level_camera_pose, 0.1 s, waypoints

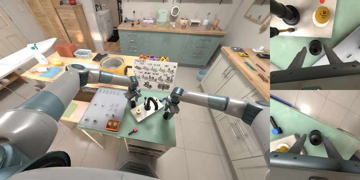R 268 734 388, 0 100 0, 11 0 -99, 68. L -17 734 497, 0 100 0, -72 0 -69, 68. Base. Head 10 48. Camera 777, 0 75 67, 100 0 0
R567683347500600500511500401068 L496683374500600500428500431068 B500500500 E500500

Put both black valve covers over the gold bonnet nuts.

R567684347500600500511500401028 L496684374500600500428500431028 B500500499
